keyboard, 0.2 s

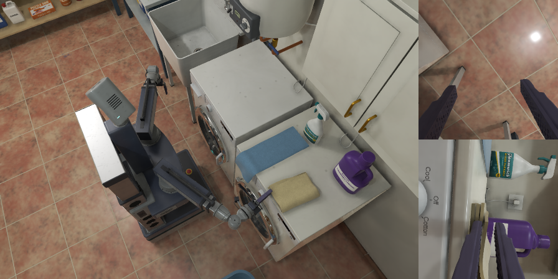R 233 1492 499, 77 3 63, 2 -100 2, 15. L -439 1723 1334, 0 100 0, -100 0 3, 80. Camera 2367, -4 88 48, 100 5 0

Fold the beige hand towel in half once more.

R> x3
